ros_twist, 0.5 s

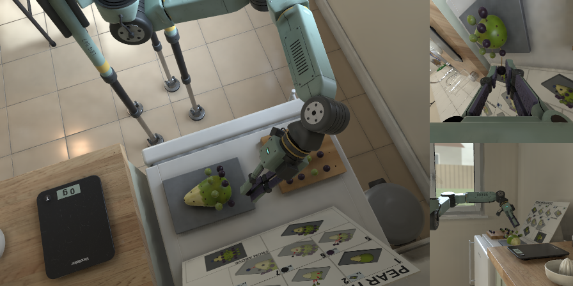R 777 -21 971, 3 -70 -71, 63 57 -54, 15. Base. Camera 861 -132 1699, -30 14 -94, 59 81 -6

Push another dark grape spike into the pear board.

twist: {linear: {x: -0.025, y: -0.059, z: -0.044}, angular: {x: -0.08, y: 0.20, z: -0.02}}
gripper: {position: 0.012}
cmd_vel: {linear: {x: 0.000, y: 0.000}, angular: {z: 0.000}}
